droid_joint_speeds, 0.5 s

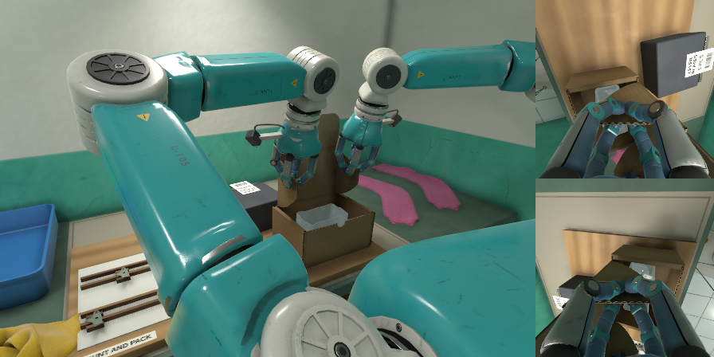R joints 125 37 -90 83 -71 78 100, 518 -24 176, 27 7 -96, -83 51 -20, 2, tips 0 -8 121, 8 0 122, 0 7 122, -6 0 122. L joints 117 52 -80 100 -79 89 124, 488 125 177, 28 3 -96, 60 78 20, 2, tips 0 8 122, 7 0 122, 0 -7 122, -6 0 122. Torso joints 294. Base. Camera -68 334 415, 89 -26 -37, -28 -96 0

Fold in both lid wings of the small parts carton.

[0.14, 0.17, -0.19, 0.81, -0.67, -0.41, 0.95, 1.00, 0.000, 0.000, 0.000, 0.000, 0.000, 0.000, 0.000, 0.000, 0.000, 0.000, 0.000, 0.000, 0.09, -0.02, -0.14, 0.61, -0.54, -0.08, 0.78, 1.00, 0.000, 0.000, 0.000, 0.002, 0.000, 0.002, 0.000, 0.000, 0.000, -0.001, -0.002, 0.002, 0.000, 0.000, 0.000, 0.000]
